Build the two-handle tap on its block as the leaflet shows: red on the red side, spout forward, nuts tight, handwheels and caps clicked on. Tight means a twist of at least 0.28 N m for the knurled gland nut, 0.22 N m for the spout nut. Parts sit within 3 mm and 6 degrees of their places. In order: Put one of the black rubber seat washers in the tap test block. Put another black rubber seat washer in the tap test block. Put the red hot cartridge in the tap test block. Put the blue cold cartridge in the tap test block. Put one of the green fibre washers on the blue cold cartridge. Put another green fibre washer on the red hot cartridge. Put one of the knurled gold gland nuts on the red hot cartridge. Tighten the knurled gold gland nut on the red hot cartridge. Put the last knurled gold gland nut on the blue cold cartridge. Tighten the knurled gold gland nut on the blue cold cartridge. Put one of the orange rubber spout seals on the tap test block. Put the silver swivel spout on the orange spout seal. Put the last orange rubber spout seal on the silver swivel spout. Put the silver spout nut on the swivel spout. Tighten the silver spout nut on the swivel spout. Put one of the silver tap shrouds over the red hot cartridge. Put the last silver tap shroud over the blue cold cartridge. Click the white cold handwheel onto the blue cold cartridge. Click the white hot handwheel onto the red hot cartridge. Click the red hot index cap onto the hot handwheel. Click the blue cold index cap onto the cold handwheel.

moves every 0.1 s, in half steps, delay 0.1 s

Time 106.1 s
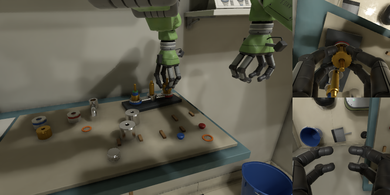C524 R585548391500600500403500476026t519479631i518521631m482521630r482479630e586506317 L520563425500600500551500414015t519516645i518485645m482484645r482518646e505486351

L497498493500618498500
L497498493500618500500
L497498493500618500500
L497498495500616500500
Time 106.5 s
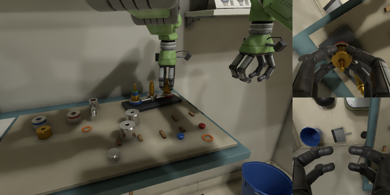C524 R585548391500600500403500476026t519479631i518521631m482521630r482479630e586506316 L520563425500600500467500406015t519515645i518485645m482484645r482517645e505489350

L497498495500616500500
L497498495500618500500
L497498495500618500500
L497498495500618500500
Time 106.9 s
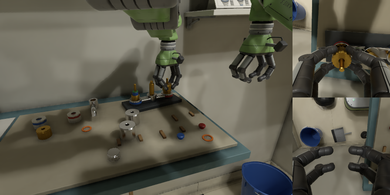C524 R585548391500600500403500476026t519479631i518521631m482521630r482479630e586506316 L520563425501600500407500464015t519515645i518485645m482484645r482517645e505492349

L496498497500618500500
L496498497500618500500
L496498497500614500500
L496498497500598500500
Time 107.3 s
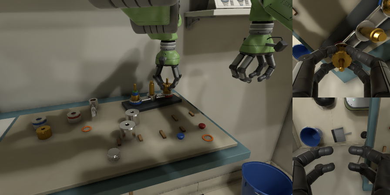C524 R585548391500600500403500476026t519479631i518521631m482521630r482479630e586506317 L520563425500600499412501547015t520515645i518485645m482485645r482518645e505494349

L496498497500576500500
L496498497500544500500
L496498497500518500500
hold
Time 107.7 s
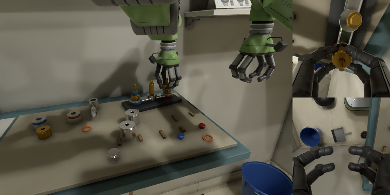C524 R585548391500600500403500476026t519479631i518521631m482521630r482479630e586506317 L520563425500600499441501581015t521514645i518484645m482486644r482517645e505494349

hold
Lt498492496i501516493m501515493r501483493
L494498497502500500500t499497499i500506498m500505498r500494498
Lt500501500i500499500m500499500r500501500
L496496497500502500500t500502500m500499500r500501500
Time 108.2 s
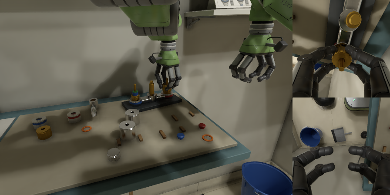C524 R585548391500600500403500476026t519479631i518521631m482521630r482479630e586506317 L520563425500600499442500581016t521515645i518482645m482485645r482518646e505495349

L496492497t500502500i500499500m500499500r500501500
L494482497t500502500i500499500m500498500r500502500
L492466497t499506500i500495500m500493500r500506500
L491452494t498511501i500491500m500489500r500509500
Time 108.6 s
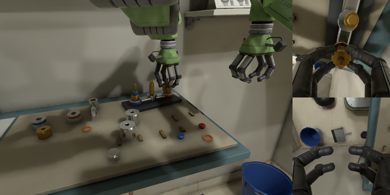C524 R585548391500600500403500476026t519479631i518521631m482521630r482479630e586506317 L520561426500600499443501582022t521518645i518479646m482481646r482521646e505494349

L484450489500494500500i500491501m500489501r500507501
L477454483500490500500t498506501i500495501m500493501
L462460475500484500500t499502501m500498501
L445468465498476500500r500501500
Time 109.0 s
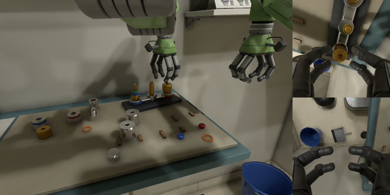C524 R585548391500600500403500476026t519479631i518521631m482521630r482479630e586506317 L516551423500600500439500579041t519528646i518471647m482470646r482528647e503494347

L423480453498468500500
L407490442498462500500
L398500434498458500500
L395506432498456500500
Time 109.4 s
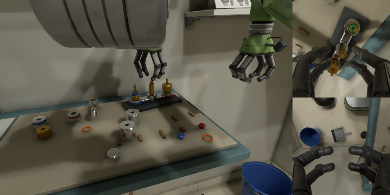C524 R585548391500600500403500476026t519479631i518521631m482521630r482479630e586506317 L499548413500600500422500562042t519529647i518471647m482471647r482529647e496499338

L394510434498456500500
L398514436498456502500
L400514437498454502500
L402514437498454500500
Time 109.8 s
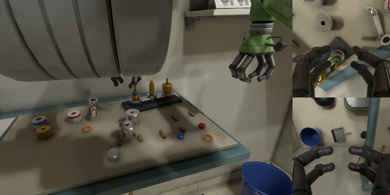C524 R585548391500600500403500476026t519479631i518521631m482521630r482479630e586506317 L477550399500600500406500535042t519529647i518471647m482471647r482529647e487505325

L400514437498456500500
L398516434498456502500
L398516436498456502500
L397516438500456500500
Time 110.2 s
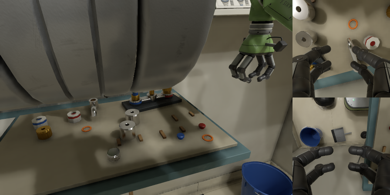C524 R585548391500600500403500476026t519479631i518521631m482521630r482479630e586506317 L456553386501600500400501502042t519529647i518471647m482471647r482529647e480508315

L402518437500458500500
L406518436500460502500
L413518441498464502500
L420518449498468502500
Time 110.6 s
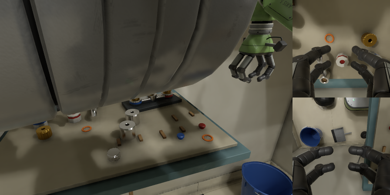C524 R585548391500600500403500476026t519479631i518521631m482521630r482479630e586506317 L435557372501600500404501472042t519529647i518471647m482471647r482529647e475510308

L432518461500472502500
L444522471500476502500
L461526479500482502500
L472524485500490502500
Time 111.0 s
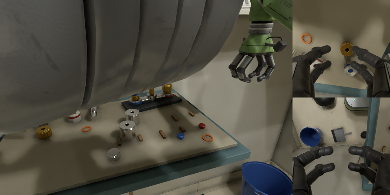C524 R585548391500600500403500476026t519479631i518521631m482521630r482479630e586506317 L421562365501600499411501454042t519529647i518471647m482471647r482529647e470511305

L488520490
L497514495500498502500
hold
L502500498
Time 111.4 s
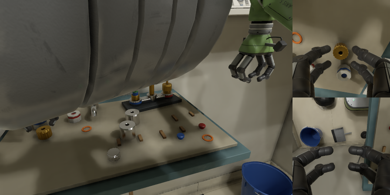C524 R585548391500600500403500476026t519479631i518521631m482521630r482479630e586506317 L419566363501600499413500451042t519529647i518471647m482471647r482529647e468513305

hold
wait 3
L502500500
L504500501
hold
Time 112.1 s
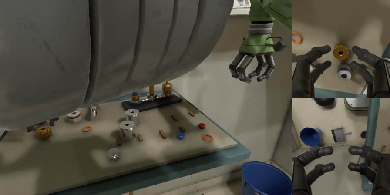C524 R585548391500600500403500476026t519479631i518521631m482521630r482479630e586506317 L419566363500600499413500451042t519529647i518471647m482471647r482529647e469513305

hold
hold
L500504498
L498510498
L498518500
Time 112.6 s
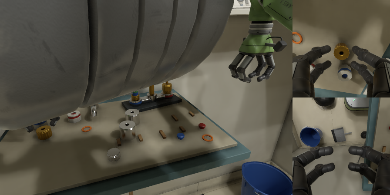C524 R585548391500600500403500476026t519479631i518521631m482521630r482479630e586506317 L419567363500600499413500451042t519529647i518471647m482471647r482529647e469513305

L498522500
L500526500
L500522498502500500500
L502516498
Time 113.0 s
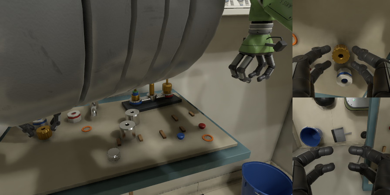C524 R585548391500600500403500476026t519479631i518521631m482521630r482479630e586506317 L419572364501600499413500451042t519529647i518471647m482471647r482529647e468515305

L502508498
Le497516504
hold
L500498498
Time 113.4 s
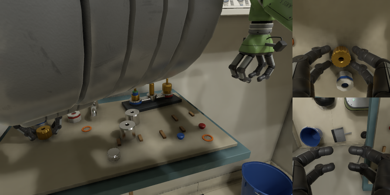C524 R585548391500600500403500476026t519479631i518521631m482521630r482479630e586506317 L419574364501600500413500451042t519529647i518471647m482471647r482529647e469516305

hold
Lt500497500i500503500m500503500r500497500
Lt500492500i500509500m500509500r500492500
Lt500488500i500512500m500512500r500488500
Lt500497499i500506499m500506499r500495499
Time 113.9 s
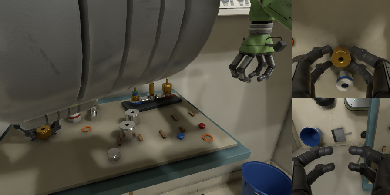C524 R585548391500600500403500476026t519479631i518521631m482521630r482479630e586506317 L419574363500600500413500451035t519525647i518474647m482474647r482526647e469517305

Lt500487495i500520493m500520493r500480493
Lt500497500i500504500m500504500r500496500
Lt500492498i500512496m500512496r500487496
Lt500481492i500528487m500527487r500472487
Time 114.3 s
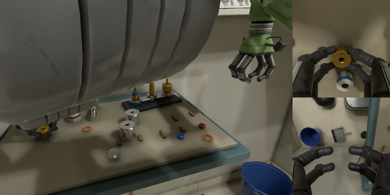C524 R585548391500600500403500476026t519479631i518521631m482521630r482479630e586506317 L419574363500600500413500451018t519517646i518483646m482483646r482518646e469517305

Lt499474486i500538477m500537478r500463478
L500492498t499477488i500533481m500532482r500467481
L500486498t499480490i500529484m500528485r500470484
L502480498500498500500t499482491i500528485m500527486r500472486
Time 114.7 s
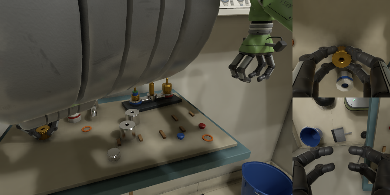C524 R585548391500600500403500476026t519479631i518521631m482521630r482479630e586506317 L419574363500600500413500451015t519515645i518485645m482485645r482516645e469517305

L508476501500494500500t499483492i500527486m500526487r500473487
L517472509500484500500r500474487
L524472515500474500500i500526486m500525487
L531472520500466500500i500526487m500525488
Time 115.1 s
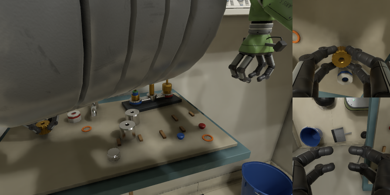C524 R585548391500600500403500476026t519479631i518521631m482521630r482479630e586506317 L420569364500600500416500446015t519515645i518485646m482485645r482516645e469515305

L536470523500458500500t499484493
L542472526500450498500
L549474531500444498500
L557474535500436500500
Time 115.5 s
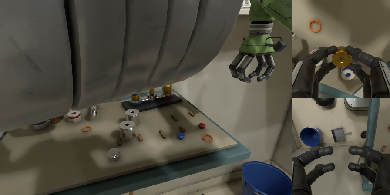C524 R585548391500600500403500476026t519479631i518521631m482521630r482479630e586506317 L428564370500600500436500423015t519516645i518485646m482485645r482516645e471511307

L562472538500430500500i500525488m500524489r500475488
L566470539500424498500
L568468539500418498500
L570472539500416500500
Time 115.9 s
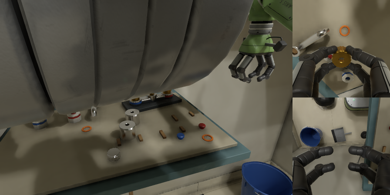C524 R585548391500600500403500476026t519479631i518521631m482521630r482479630e586506317 L440558378500600500482500402015t519516645i518485646m482485645r482516645e475505310

L572476542500416500500
L574476542502416498500
L573474544502416498500
L571474544500416500500
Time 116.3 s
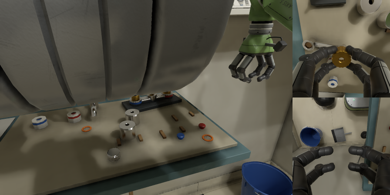C524 R585548391500600500403500476026t519479631i518521631m482521630r482479630e586506317 L456553387500600500542500409015t519516645i518485646m482485645r482516645e479498315

L569474547500416500500t499485493i501524488m501523489r501476488
L567474545502418498500
L566476541502420498500
L563478536502426500500
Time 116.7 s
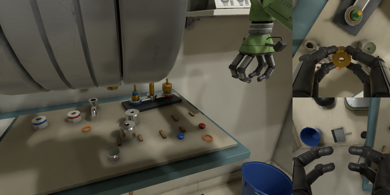C524 R585548391500600500403500476026t519479631i518521631m482521630r482479630e586506317 L471548398500600500587500450015t519516645i518485646m482485645r482516645e484490322

L559484533500436500500t499484493i501525488m501524489r501475488
L549488529500444500500
L538492527502452498500
L529498520502464498500
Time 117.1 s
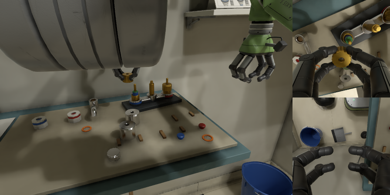C524 R585548391500600500403500476026t519479631i518521631m482521630r482479630e586506317 L483545406499600500600501497015t519516645i518485646m482485645r482516645e488483329

L520504512502476500500
L511508504500488500500i501524488m501523489r501476488
L504508499
Le498556500
